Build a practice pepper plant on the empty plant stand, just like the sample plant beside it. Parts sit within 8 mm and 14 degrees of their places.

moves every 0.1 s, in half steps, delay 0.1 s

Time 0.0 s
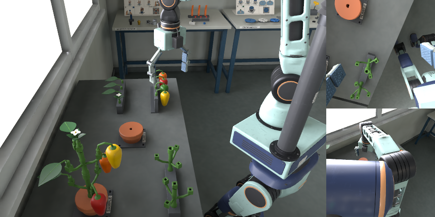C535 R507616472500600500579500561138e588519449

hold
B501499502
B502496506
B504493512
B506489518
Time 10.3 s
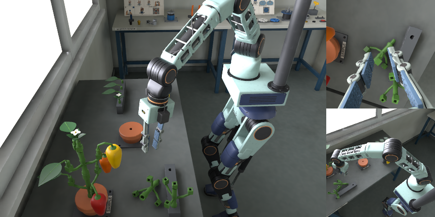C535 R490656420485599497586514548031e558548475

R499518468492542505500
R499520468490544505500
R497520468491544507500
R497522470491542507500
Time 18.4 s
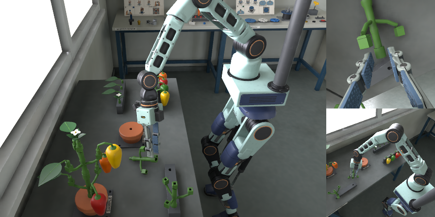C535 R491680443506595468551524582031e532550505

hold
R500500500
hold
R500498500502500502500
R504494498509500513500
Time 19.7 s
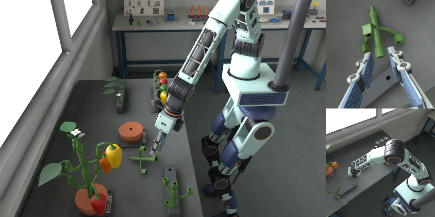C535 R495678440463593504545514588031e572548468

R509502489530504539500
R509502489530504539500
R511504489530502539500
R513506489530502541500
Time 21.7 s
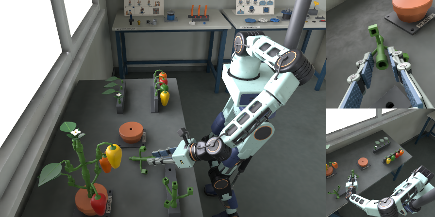C535 R492688439424553537544501590031e604593442

hold
hold
R500500500500500498480
hold
R500500500
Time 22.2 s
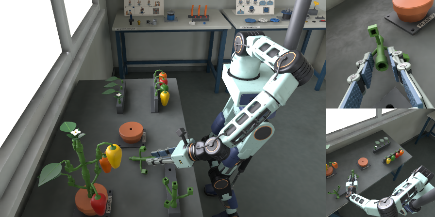C535 R492688439424553537544501590025e604593442

hold
hold
hold
R500490500
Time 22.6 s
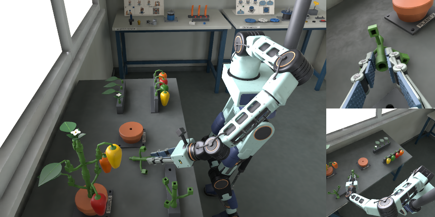C535 R492688439424553537544501590021e604593442

R500470500
R495452507500500496500
R484442522501498486500
R471442533499496476500
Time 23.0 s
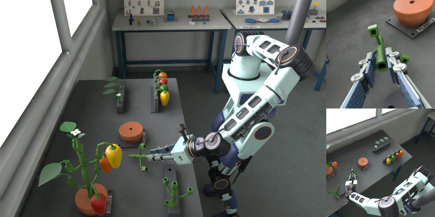C535 R491681440425555537544500590021e602582445

R466446542499494468500
R464452544496492462500
R466456542496490460500
R466460540496490462500
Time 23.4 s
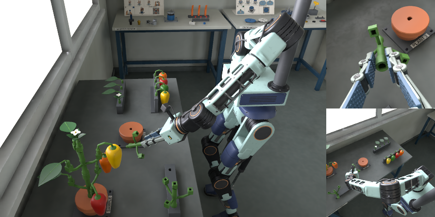C535 R484670449439573532537491592021e583557457

R470464537494490462500
R470464535492488463500
R470464535492488463500
R470464537492488463500
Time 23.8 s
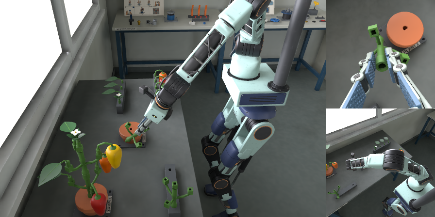C535 R477662457459588524526487596021e563544476

R470468537492488463500
R468468538490486463500
R468468540488486463500
R466468542486486465500
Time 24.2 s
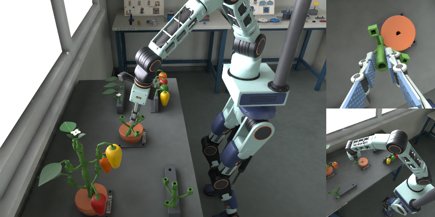C535 R471654466483597515513487598021e548542492

R464468544486486465500
R459472551488486465500
R454474557488488467500
R457490553489490475500
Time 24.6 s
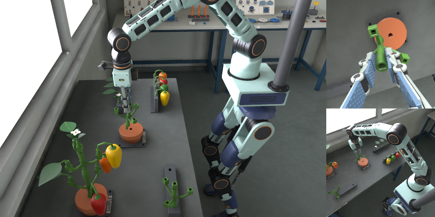C535 R463647476507600505501495600021e533550503

R468512540493494487500
R482520522497496494500
R495512507500498498500
R500504502
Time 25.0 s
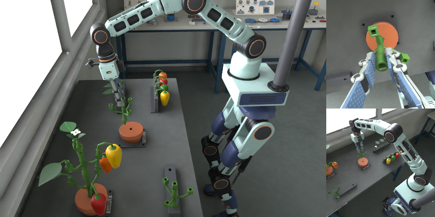C535 R457649483517598500496501600021e526556507

hold
hold
R512512501
R526526503
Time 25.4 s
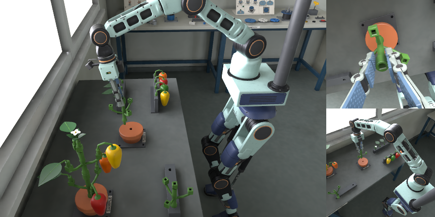C535 R457649483517598500496500600021e526556507

R530532503
R524530503
R512528503
R504524502
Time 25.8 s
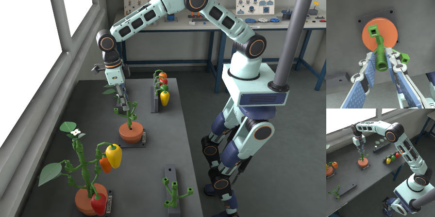C535 R463656484517599500496500600021e528553507

R500526500500500498500
R498530500
R500530500
R502526500
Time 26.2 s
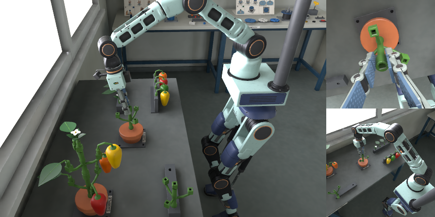C535 R463661484518598500496501600021e526556507

R500528500
hold
hold
R500510500
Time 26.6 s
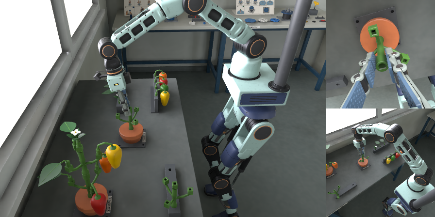C535 R463661484518598500496501600021e526556507

R500496500
R500492500
hold
hold
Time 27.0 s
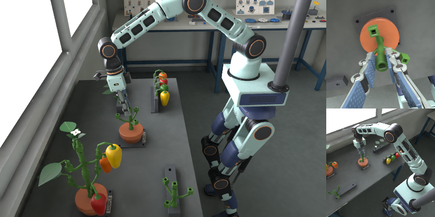C535 R463661484518598500496501600021e527555507

R498492500500500500519
hold
hold
hold
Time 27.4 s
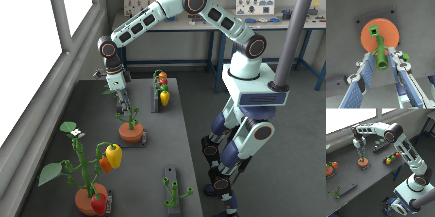C535 R463660484518598500496501600041e527555507

hold
hold
R502488500
R500464500
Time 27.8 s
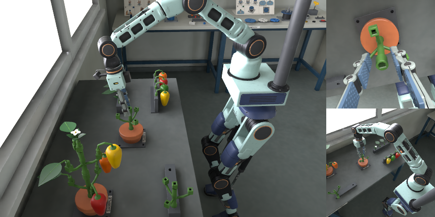C535 R463660484518598500496501600041e527555507

R501436508
R505416524500500502500
R511414547500500504500
R520434574
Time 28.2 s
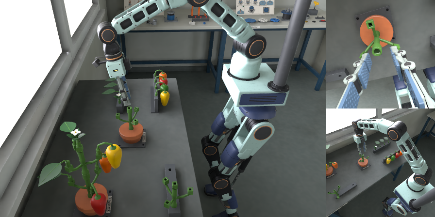C535 R464643489516599500496500600041e533546511

R522458594500500502500
R523480604500500504500
R525494606500500504500
R525502606500500504500
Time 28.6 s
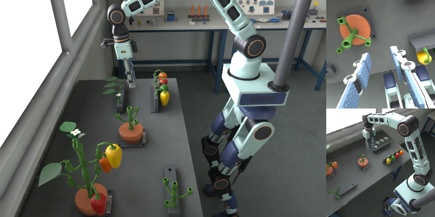C535 R469638511513599500496500600041e541536521

R525510606500500504500
R525514606500500504500
R525518606501500506500
R523522606501500506500
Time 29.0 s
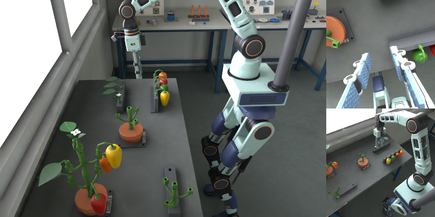C535 R475641534509600500496501600041e547531529

R525524604501500506500
R525526604501500506500
R525528604
R525530604500500504500
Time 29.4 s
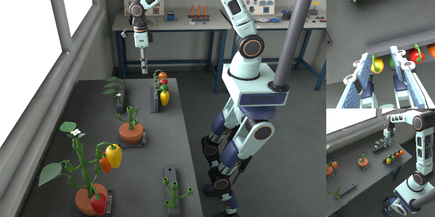C535 R481646557505600499496501600041e549530537

R523532600501500506500
R525534602
R525538602500500504500
R523540600500502504500
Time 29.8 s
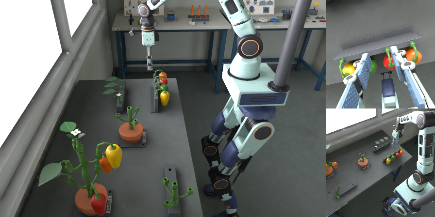C535 R486653576502600499496501600041e549531544

R521538586502502504500
R515532567
R508522539
R504510518
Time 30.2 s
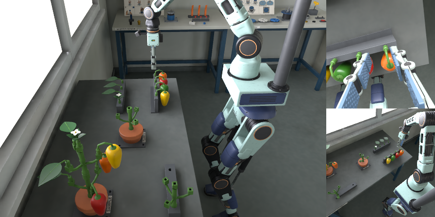C535 R490661593500600500497500600041e546536554

hold
hold
hold
R504518502500500504500
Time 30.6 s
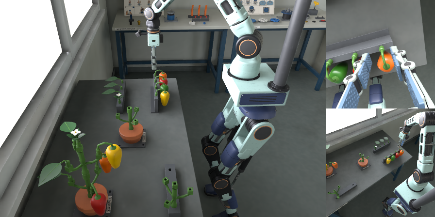C535 R490661594500600500497500600041e546536554

R506536501499500506500
R508548501499500506500
R504552502501500506500
R502544500501500506500
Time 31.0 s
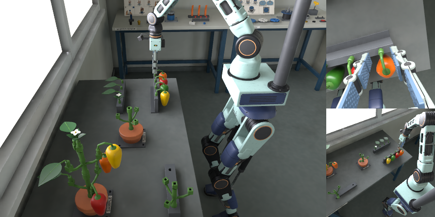C535 R491670594496600500496500600041e544538557

R502530500
R502514500
hold
hold
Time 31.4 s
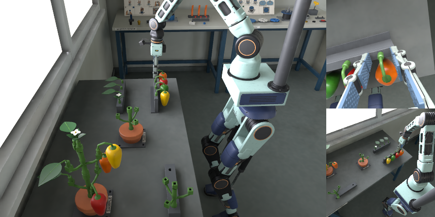C535 R491674594494600500496500600041e543540559

R500500500
R500500500500500500460
hold
hold
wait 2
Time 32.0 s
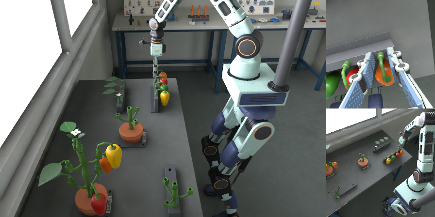C535 R491674594494600500496500600014e543540559

hold
R500496500
R500478500
R500452500
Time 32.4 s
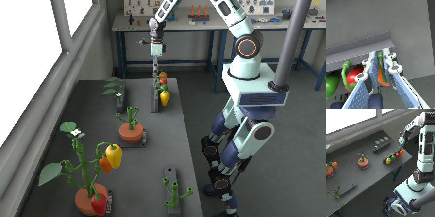C535 R491674594494600500496500600011e543540559

R498424498500496500500
R497406490500490498500
R495402472500484498500
R491408455502480498500
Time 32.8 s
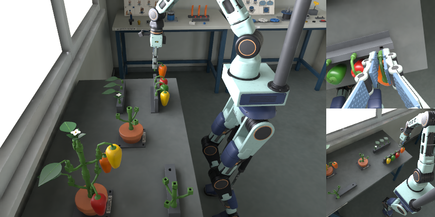C535 R491659593494600500493500600011e550533555

R487424433502476498500
R483440415500474496500
R482458405500472496500
R482470401500468498500
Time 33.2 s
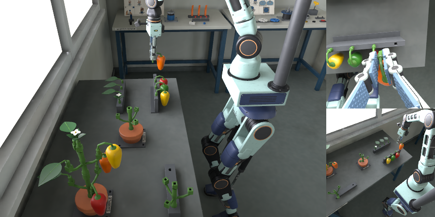C535 R488641577496600500474499596011e559526544

R481480397500466498500
R479490398500466498500
R479498396500466498500
R481504395500466498500
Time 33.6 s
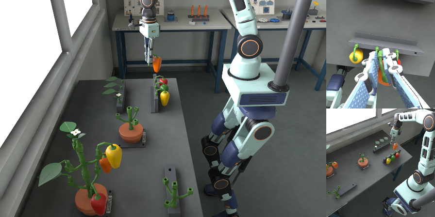C535 R483637555497600500450499587011e560525538

R479508394500466500500
R479512396500466500500
R479518398498468498500
R481522397498470498500
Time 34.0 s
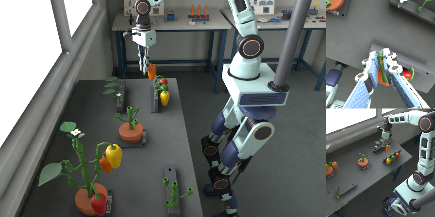C535 R479639532498600500430499571011e555527533

R479526398500470500500
R481530399500472500500
R482534403498476500500
R482538407498480500500
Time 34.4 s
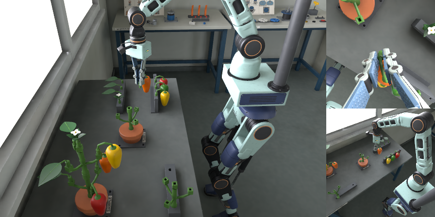C535 R474646510500600500416500555011e547532527

R486534425498486500500
R490526447500492500500
R495512472
hold
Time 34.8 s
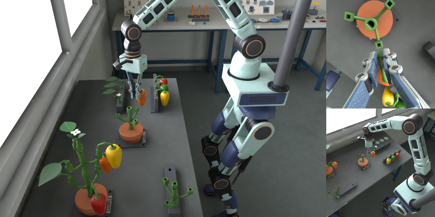C535 R471652496501600500412500547011e541536522

R500500500498500502500
hold
R500500500
R500502500
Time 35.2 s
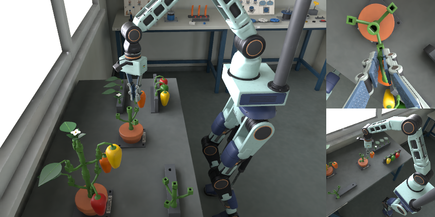C535 R471652495499600499412500547011e542536522

R500514500500500498500
R500528500500500496500
R500532502
R500526502
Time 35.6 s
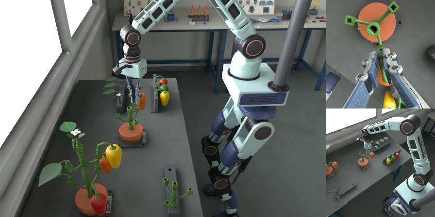C535 R471657495501600499412502547011e539538522

R500526500
R500528500
R500520500
hold
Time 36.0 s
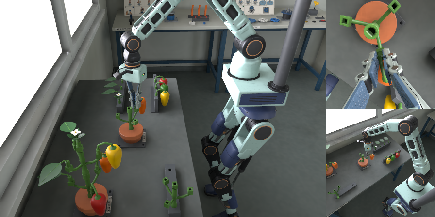C535 R471662496501600499412501547011e537540522

hold
R500504500502500498529
hold
hold
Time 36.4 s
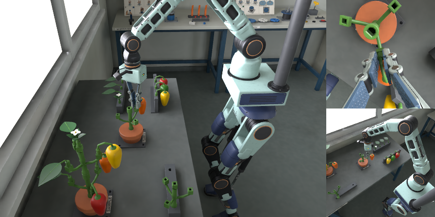C535 R471662496502600500412502547019e536541521

hold
hold
hold
R500488500
